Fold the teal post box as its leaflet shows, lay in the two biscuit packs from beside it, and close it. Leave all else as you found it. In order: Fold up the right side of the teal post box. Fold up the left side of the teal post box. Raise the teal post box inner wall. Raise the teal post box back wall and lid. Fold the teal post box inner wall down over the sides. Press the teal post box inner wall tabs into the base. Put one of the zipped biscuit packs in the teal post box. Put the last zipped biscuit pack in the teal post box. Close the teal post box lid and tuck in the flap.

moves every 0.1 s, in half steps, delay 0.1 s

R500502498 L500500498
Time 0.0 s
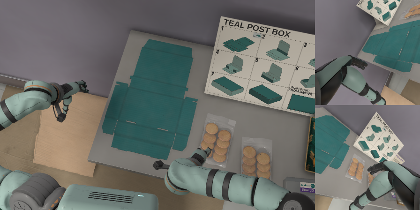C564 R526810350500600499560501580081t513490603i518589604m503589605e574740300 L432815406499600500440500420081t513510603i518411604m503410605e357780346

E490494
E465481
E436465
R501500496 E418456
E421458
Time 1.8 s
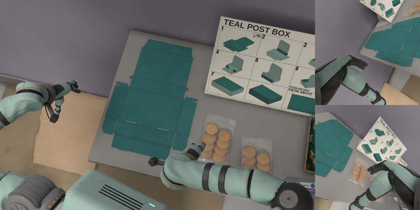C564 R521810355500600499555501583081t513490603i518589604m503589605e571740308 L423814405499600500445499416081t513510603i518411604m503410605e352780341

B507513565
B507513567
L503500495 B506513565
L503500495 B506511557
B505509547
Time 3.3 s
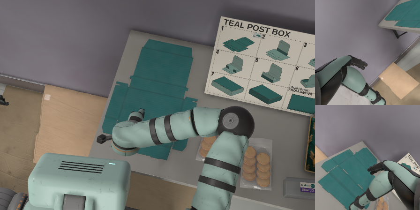C564 R481810379501600499523501597081t513490603i518589604m503589605e546740352 L373815392499600500477499403081t513510603i518411604m503410605e328780307

hold
L504504502500502498500
L511510507499504494500e503514512
L517516512497504490500e506526520
L526522518497508486500e509532527
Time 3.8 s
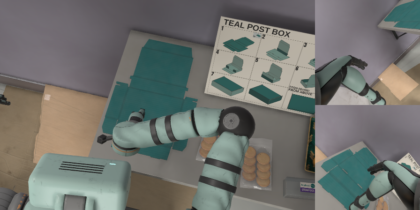C564 R481810379501600499523501597081t513490603i518589604m503589605e546740352 L374816393501600499476500403081t513510603i518411604m503410605e329781308

L536526525496512482500e512540537
L551528531496514480500e516544547
L566528536496520478500e524548558
L582528539496524476500e531548569
L598526543498528476500e540548581
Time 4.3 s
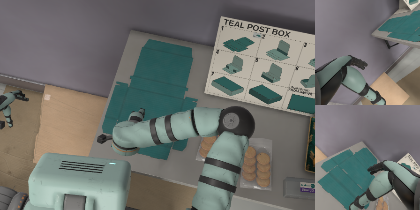C564 R481810379501600499523501597081t513490603i518589604m503589605e546740352 L387823401517598493463500407081t513510603i518411604m503410605e333792319

L615520546500534478500e549542590
L628514542500538480500e557532599
L640504537502542482500e564518606
L648496532505546486500e573504610
L651488524507546491500e581488609
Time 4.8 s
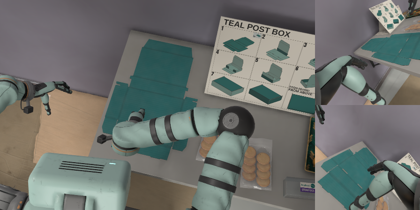C564 R481810379501600499523501597081t513490603i518589604m503589605e546740352 L420828412532593482435507425081t513510603i518411604m503410605e347802345

L648482516510546495500e584472605
L639476509512546501500e588458598
L625474506516542504500e587444588
L611472506519538508500e585434576
L595470505519534512500e582428565
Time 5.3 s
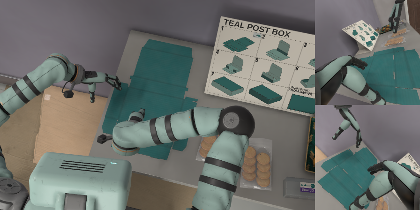C564 R481810379501600499523501597081t513490603i518589604m503589605e546740352 L459823417523594477409513461081t513510603i518411604m503410605e371793373

L579468505521530514500e575426551
L563470508521526514500e568428538
L551470509521522512500e561432526
L537472511519516510500e550440517
L525478510517512510500e539450512
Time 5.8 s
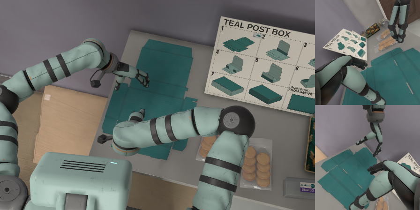C564 R481810379501600499523501597081t513490603i518589604m503589605e546740352 L479815420506599491401505490081t513510603i518411604m503410605e391773385

L519482506513508509500e531464509
L513488505509504505500e520478504
L504494502504502502500e512488501
hold
hold
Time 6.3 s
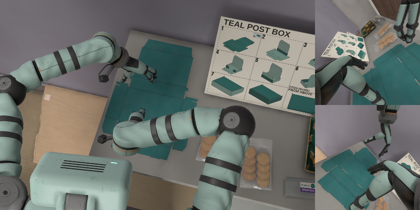C564 R482810379501600499523501597081t513490603i518589604m503589605e546740352 L483811423499600501400500497081t513510603i518411604m503410605e397765387

hold
hold
hold
hold
L501500494
hold
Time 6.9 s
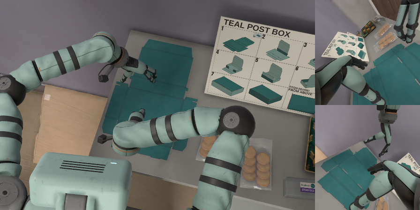C564 R481810379501600499523501597081t513490603i518589604m503589605e546740352 L483811423500600501400500497081t513510603i518411604m503410605e397765387

hold
L500502498
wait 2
R500502496498500500500
R497506494494502503500
R497510490491504507500
R495512484485506511500e512510499
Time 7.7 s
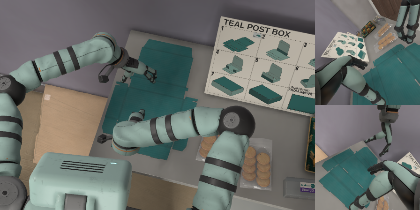C564 R481811378500600497524503597081t513490603i518589604m503589605e546740352 L483811423500600501400500497081t513510603i518411604m503410605e397765387

R492516481479510516500e512506497
R490518477474512519500e516512497
R485514471470514523500e520520496
R479514468465518529500e524528498
R473508468459520534500e526526496
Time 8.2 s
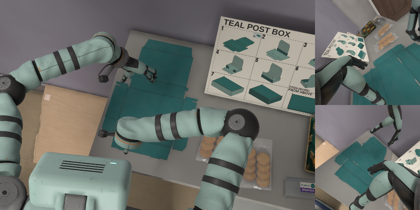C564 R478814372483596476531528591081t513490603i518589604m503590605e549744351 L483811423500600501400500497081t513510603i518411604m503410605e397764387

R467500469456524540500e528528493
R461488470452530545500e529530491
R456478476449536551500e531536489
R453462488447542555500e533536487
R454446504443548560500e533540485
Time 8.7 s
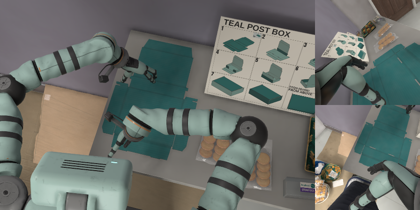C564 R466812364440563451530575559081t513490603i518589604m503590605e556752350 L483811423500600501400500497081t513510603i518411604m503410605e397765387

R462432526442554564500e535542483
R475422551440560566500e536542479
R491416575438566568500e536546477
R517414601436572568500e536546473
R548424622432578569500e535548469
